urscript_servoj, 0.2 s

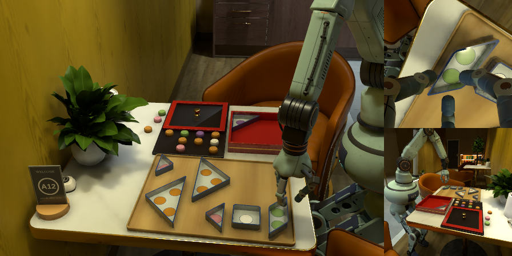R joints -59 28 117 -16 31 64, 197 378 837, 0 0 -100, 99 14 0, 32, tips 0 -24 147, 21 12 146, -21 12 146. Torso joints 230. Base. Camera 184 1243 1538, 26 -82 -50, -96 -29 -2
servoj([-1.0316, 0.4856, 2.0372, -0.2803, 0.5469, 1.1250])
rq_move(197)
set_thumb([0.000, -0.024, 0.147])
set_index([0.021, 0.012, 0.146])
set_middle([-0.021, 0.012, 0.146])
set_torso([0.230])
set_base([0.000, 0.000, 0.0000])

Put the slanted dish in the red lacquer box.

servoj([-1.0271, 0.5216, 2.0418, -0.2996, 0.5066, 1.1432])
rq_move(196)
set_index([0.021, 0.012, 0.147])
set_middle([-0.021, 0.012, 0.147])
